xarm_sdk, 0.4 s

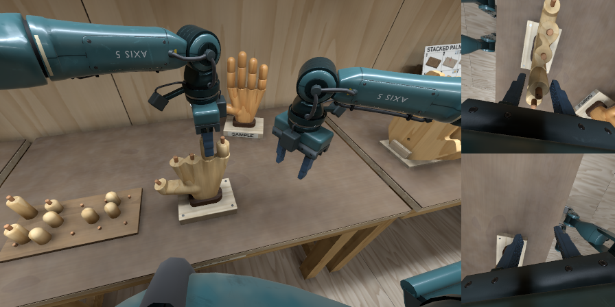R 400 -240 201, 0 0 -100, -91 -42 0, 56. L 477 -53 242, 0 0 -100, 100 -2 0, 45. Base. Camera 110 -20 557, 70 -17 -69, -24 -97 0
right.set_servo_cartesian([399.7, -239.6, 201.3, 179.9, 0.2, -64.9])
right.set_gripper_position(431)
left.set_servo_cartesian([477.4, -53.4, 242.2, 179.9, 0.1, 89.1])
left.set_gripper_position(345)
base.move(0.0, 0.0, 0.0)

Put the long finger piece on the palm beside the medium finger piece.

right.set_servo_cartesian([399.4, -239.6, 201.4, 179.9, 0.2, -64.9])
left.set_servo_cartesian([479.9, -31.3, 284.4, 179.9, 0.0, 89.1])
base.move(0.1, 0.2, 0.0)
